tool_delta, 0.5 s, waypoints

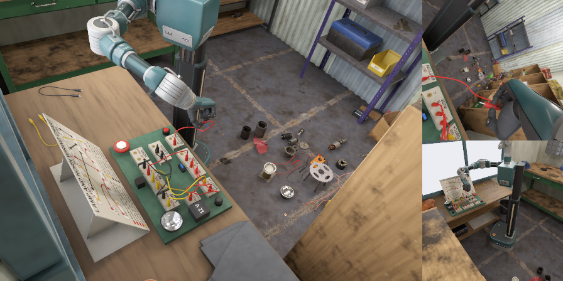R 82 759 750, 35 91 -23, 56 0 83, 0, tips 17 35 106, 19 56 107, 7 45 62, -10 43 56, -22 42 51. Base. Camera 1791, 10 74 67, 99 -14 0

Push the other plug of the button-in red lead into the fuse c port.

R494506531499485497499t500508497i501493496m500500500r500500500l500500500 B500500500
